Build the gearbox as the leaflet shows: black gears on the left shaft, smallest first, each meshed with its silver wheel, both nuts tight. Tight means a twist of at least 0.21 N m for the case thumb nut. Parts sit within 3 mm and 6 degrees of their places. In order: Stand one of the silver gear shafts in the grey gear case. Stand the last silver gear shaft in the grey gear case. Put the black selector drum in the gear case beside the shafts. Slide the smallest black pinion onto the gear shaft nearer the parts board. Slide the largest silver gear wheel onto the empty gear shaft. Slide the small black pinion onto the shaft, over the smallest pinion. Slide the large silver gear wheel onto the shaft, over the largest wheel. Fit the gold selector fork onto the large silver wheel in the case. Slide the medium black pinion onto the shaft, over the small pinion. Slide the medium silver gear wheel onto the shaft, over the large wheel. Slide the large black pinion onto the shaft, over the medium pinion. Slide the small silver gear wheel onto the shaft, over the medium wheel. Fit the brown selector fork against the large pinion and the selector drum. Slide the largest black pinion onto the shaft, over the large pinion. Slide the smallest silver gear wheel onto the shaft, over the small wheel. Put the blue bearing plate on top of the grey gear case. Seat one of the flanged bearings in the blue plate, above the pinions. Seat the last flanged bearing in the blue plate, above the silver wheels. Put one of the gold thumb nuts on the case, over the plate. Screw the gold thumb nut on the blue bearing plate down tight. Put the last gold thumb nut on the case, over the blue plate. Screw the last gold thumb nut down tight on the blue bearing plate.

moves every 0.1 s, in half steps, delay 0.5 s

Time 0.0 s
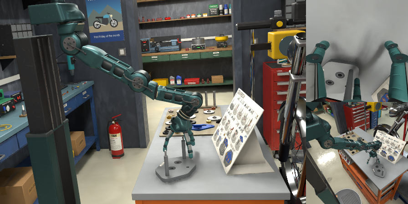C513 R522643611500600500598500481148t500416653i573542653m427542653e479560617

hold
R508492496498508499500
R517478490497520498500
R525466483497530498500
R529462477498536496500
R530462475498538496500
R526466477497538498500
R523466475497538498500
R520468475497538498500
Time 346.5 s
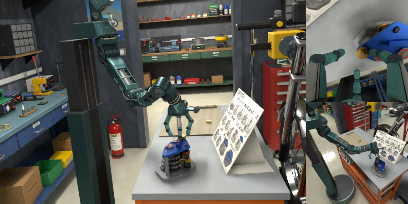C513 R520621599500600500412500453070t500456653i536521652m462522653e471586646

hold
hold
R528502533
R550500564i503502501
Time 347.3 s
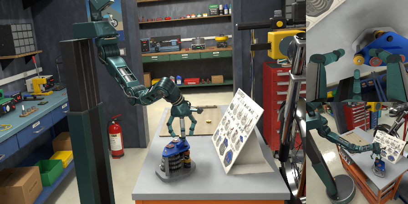C513 R522621597500600499412499453071t500456653i538522653m462522653e473582643

R453498490
R449498515
R456500523i496497499
R476500510i491495499
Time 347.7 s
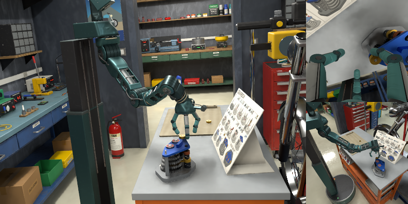C513 R526621606500600499412499452073t500456653i540523653m462522653e475587648

R513500472i493496499
R546502440i498499500
R563502479
R559500541i501501501
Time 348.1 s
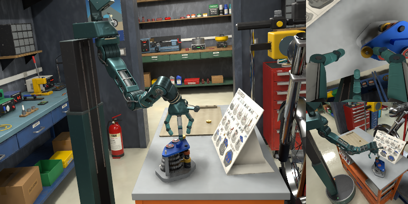C513 R518621604500600500412500452077t500456653i545526653m462522653e471589648

R530498554
R493498530
R472500494
R464504474
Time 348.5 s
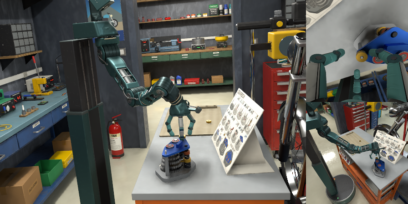C513 R522621598499600500412500453071t500456653i537522652m462522653e472584644

R455504487
R451502516i499499499
R456502527i495497499
R468502514i491495499
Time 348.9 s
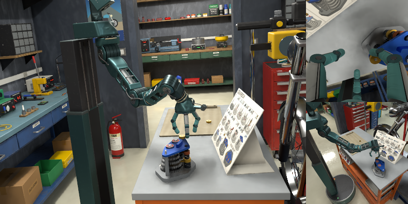C513 R526621606500600499412500452072t500456653i539522653m462522653e475586648

R505502476i490494499
R543500437i495497500
R564498470i499500500
R566498535i501501500
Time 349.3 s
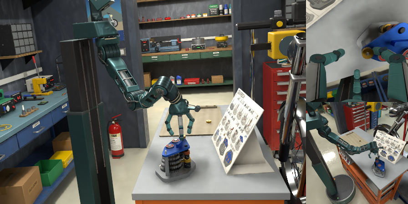C513 R519621604500600499412500452078t500456653i546527653m462522653e471589648

R536498553
R498498530
R472498494
R462500470
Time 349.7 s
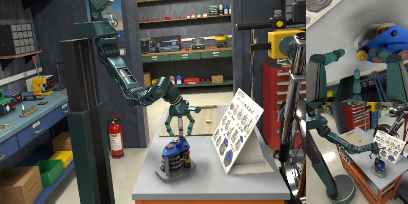C513 R521621598499600500412500453070t500456653i536521652m462522653e472585645

R456502483i502501501
R448502514
R453500527
R464500519i494497500
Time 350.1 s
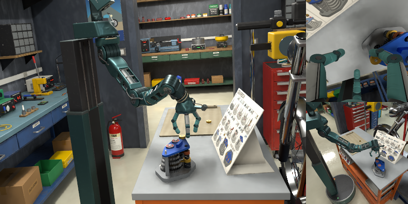C513 R527621606499600499412499453071t500456653i538522652m462522653e476586648

R504502478i494497499
R540502435t500502500i498499499m502499500
R540494438502496501500t500507500i495497500m507496500
R517484470500490500500t500512500i500500501m511494500
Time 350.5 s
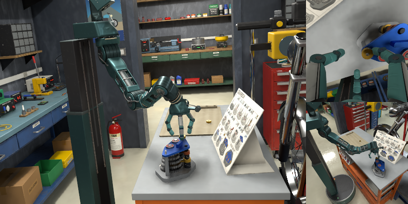C513 R519621604500600499412500452076t500456653i544525653m462522653e471589648

R501480491498480499500t500512500i501500500m511494500
R497484498498474499500t500505499i492495498m506496498
R498494499500476500500t500501500i498499500m501499500
R501504496500480500500t500502500i495497500m502499500
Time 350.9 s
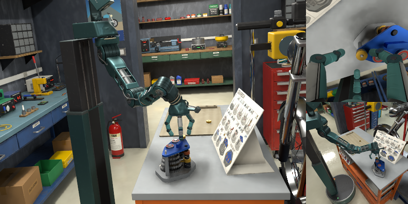C513 R521621598499600500412500452070t500457653i538522652m463522653e472585645

R502512494500488500500i497498501
R500518497t500504500i495497500m503498500
R497514500t500508500i491495500m507496500
R499508502t500512500i489494500m510494500
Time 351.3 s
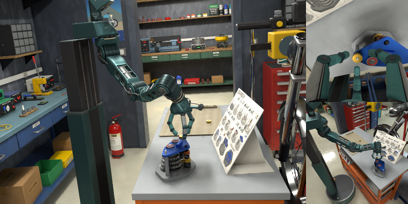C513 R521618595500600500420500440050t500469652i533519652m474515652e474577640

Rt500510500i489494500m510494500
Rt500501499i491495499m502499499
R501502498t500508495i490494494m512493493
Rt500515492i484491489m520488487
